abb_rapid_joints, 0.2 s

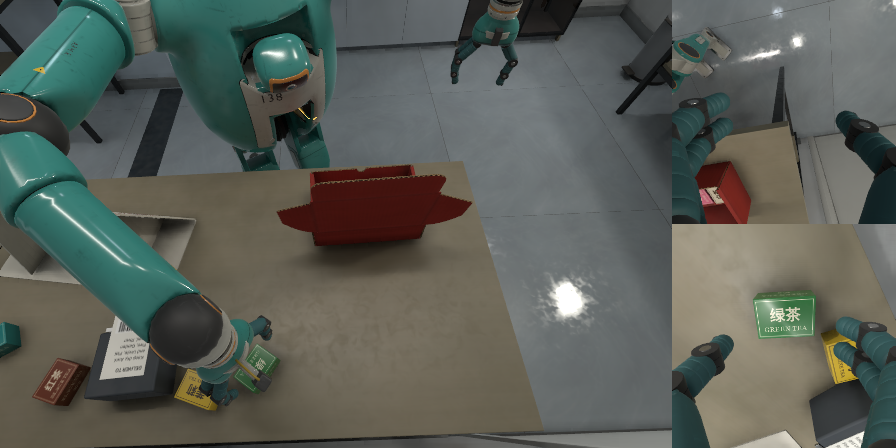R joints 94 56 -104 61 -68 69 -96, 576 -334 899, 0 0 -100, 43 -90 0, 85, tips 0 -52 146, 12 50 147, -12 50 147. L joints 46 111 -47 124 -77 72 76, 308 425 972, 0 0 -100, 70 72 0, 88, tips 0 53 145, 12 -52 147, -12 -52 147. Torso joints 485. Base. Camera 742 -234 1491, -45 25 -86, 53 85 -4
T_ROB_R: MoveAbsJ [94.3,55.8,-103.6,61.5,-67.6,69.0,-96.0], vmax, fine, tool0;
T_ROB_R: g_MoveTo 85.1;
T_ROB_R: Set_thumb [0.0,-51.8,145.7];
T_ROB_R: Set_index [11.5,50.4,146.8];
T_ROB_R: Set_middle [-11.5,50.5,146.6];
T_ROB_L: MoveAbsJ [46.1,110.9,-47.4,124.0,-77.2,72.3,76.0], vmax, fine, tool0;
T_ROB_L: g_MoveTo 87.7;
T_ROB_L: Set_thumb [0.0,53.0,145.5];
T_ROB_L: Set_index [11.5,-51.8,146.5];
T_ROB_L: Set_middle [-11.5,-51.9,146.7];
Set_torso [485.1];
Set_base [0.0,0.0,0.0];

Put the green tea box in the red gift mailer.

T_ROB_R: MoveAbsJ [91.7,54.1,-103.4,59.3,-68.1,67.0,-96.7], vmax, fine, tool0;
T_ROB_R: g_MoveTo 85.7;
T_ROB_R: Set_thumb [0.0,-51.4,145.7];
T_ROB_R: Set_index [11.5,50.6,146.8];
T_ROB_R: Set_middle [-11.5,50.3,146.6];
T_ROB_L: MoveAbsJ [46.1,110.8,-47.3,123.9,-77.3,72.4,76.1], vmax, fine, tool0;
T_ROB_L: g_MoveTo 88.1;
T_ROB_L: Set_thumb [0.0,52.8,145.4];
T_ROB_L: Set_index [11.5,-52.1,146.5];
T_ROB_L: Set_middle [-11.5,-52.2,146.7];
Set_base [0.0,0.2,0.0];
